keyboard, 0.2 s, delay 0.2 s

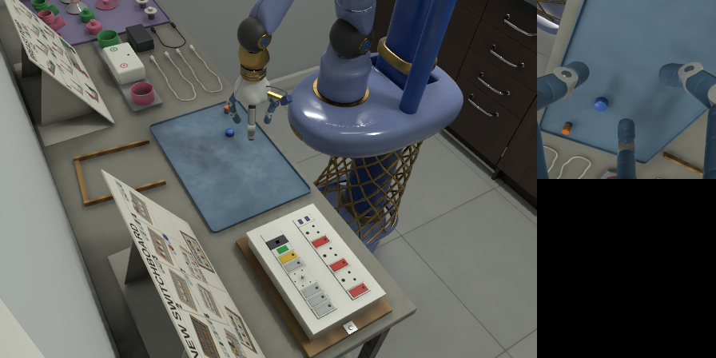R -5 805 912, 0 100 -1, -86 -1 -50, 68, tips 0 -45 147, 35 20 147, -35 20 147. Base. Camera 927, 3 74 67, 100 -5 0

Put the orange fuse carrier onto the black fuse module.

> a15 f7 w41 x28 thumb 0 7 0 index -8 -5 0 middle 5 -2 0
